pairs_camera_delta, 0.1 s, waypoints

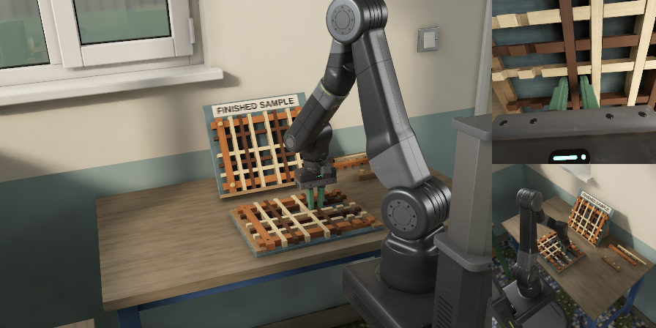R 202 123 1446, 6 93 37, -95 16 -25, 18. Base. Camera 1481, -6 -93 -36

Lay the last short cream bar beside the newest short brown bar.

position x=+0 y=-7 z=-2 rotation rx=-0.2 ry=+0.5 rz=+0.4 | base forward=+0 left=+0 turn_left=+0.0
